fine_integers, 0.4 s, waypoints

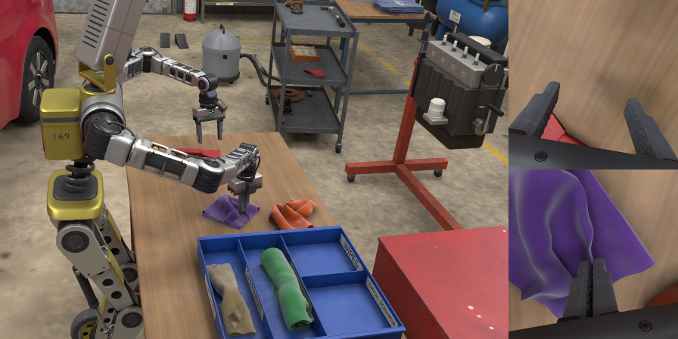R 499 -63 29, 0 0 -100, 93 38 0, 3. L 429 238 145, 5 -17 -98, -97 -26 -1, 70. Base. Camera 67 -1705 1130, 24 84 -49, 97 -23 7
49857,-6278,2947,17487,26074,45,283,42947,23793,14464,23985,-18481,2211,6951,0,0,0

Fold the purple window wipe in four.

51146,-6131,3787,15698,27187,39,0,42951,23800,14464,23986,-18482,2214,6951,-16,0,0
